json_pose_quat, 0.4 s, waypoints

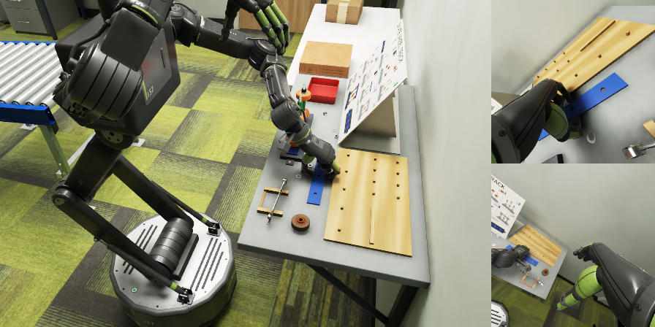R 405 -136 1281, 0 0 -100, 100 0 0, 96, tips 15 -12 123, 21 106 124, 4 106 125, -13 107 122, -28 104 102. L 555 32 799, 4 0 -100, -100 3 -4, 19, tips 17 -23 107, 17 -69 108, 6 -45 63, -10 -42 56, -22 -42 51. Base. Camera 595 -816 1599, -22 71 -67, 96 27 -3
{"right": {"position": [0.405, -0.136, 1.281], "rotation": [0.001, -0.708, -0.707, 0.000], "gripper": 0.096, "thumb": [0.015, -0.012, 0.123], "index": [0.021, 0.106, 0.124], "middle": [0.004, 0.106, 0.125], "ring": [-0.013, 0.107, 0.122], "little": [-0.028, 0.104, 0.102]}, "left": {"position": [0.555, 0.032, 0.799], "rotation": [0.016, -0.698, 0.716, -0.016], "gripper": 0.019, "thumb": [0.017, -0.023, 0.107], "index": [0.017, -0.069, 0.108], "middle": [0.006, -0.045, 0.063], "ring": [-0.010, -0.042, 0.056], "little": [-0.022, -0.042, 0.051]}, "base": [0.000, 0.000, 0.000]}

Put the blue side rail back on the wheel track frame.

{"right": {"rotation": [0.001, -0.707, -0.707, 0.001]}, "left": {"gripper": 0.026, "thumb": [0.017, -0.018, 0.108], "index": [0.017, -0.075, 0.108], "ring": [-0.010, -0.041, 0.056], "little": [-0.022, -0.041, 0.051]}}
